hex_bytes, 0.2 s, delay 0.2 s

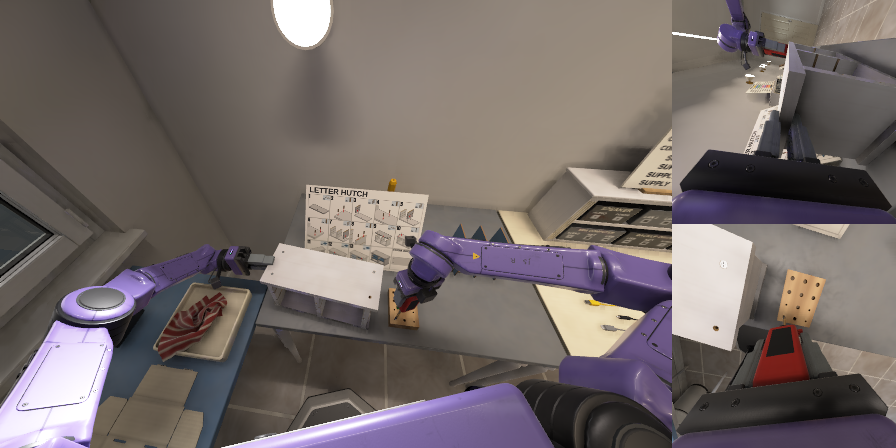R 188 565 249, -1 100 2, 96 0 28, 46. L -202 595 374, 100 0 -7, 0 100 0, 16. Base. Head -10 48. Camera 759, 0 74 67, 100 0 0

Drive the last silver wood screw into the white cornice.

7FE8047F28008008009DE800800800800800800FFF800800800800800
